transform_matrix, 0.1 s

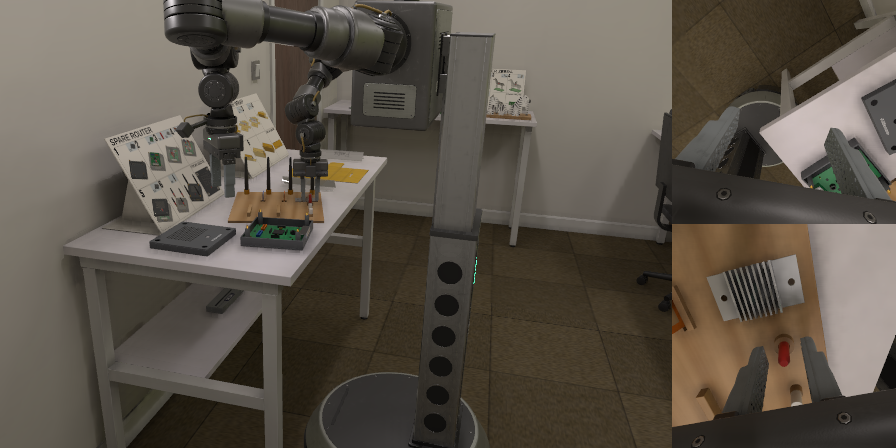R 371 -259 38, 0 0 -100, -94 -34 0, 32. L 371 349 238, 1 0 -100, 70 -71 0, 80. Base. Camera -197 1456 596, 25 -91 -34, -96 -28 2
right matrix: 0.337 -0.942 -0.002 0.371 -0.942 -0.337 0.000 -0.259 -0.001 0.002 -1.000 0.038; gripper: 0.032
left matrix: 0.710 0.704 0.006 0.371 0.704 -0.710 0.003 0.349 0.006 0.002 -1.000 0.238; gripper: 0.080
base: 0.000 0.000 0.000

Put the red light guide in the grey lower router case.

right matrix: 0.337 -0.942 -0.001 0.370 -0.942 -0.337 0.000 -0.259 -0.001 0.001 -1.000 0.038; gripper: 0.000
left matrix: 0.710 0.704 0.006 0.370 0.704 -0.710 0.003 0.349 0.007 0.002 -1.000 0.238
